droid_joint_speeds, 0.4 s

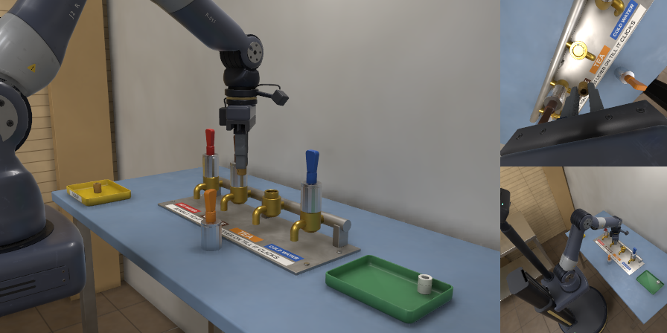R joints -7 42 80 0 58 -129, 546 56 147, -1 -1 -100, -70 -71 1, 19. Torso joints 531. Base. Camera -41 -728 360, 60 77 -22, 79 -61 0

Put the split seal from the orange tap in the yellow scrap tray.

[-0.55, -0.19, 0.34, -0.01, -0.15, 0.54, 0.86, 0.000, 0.000, 0.000, 0.000]
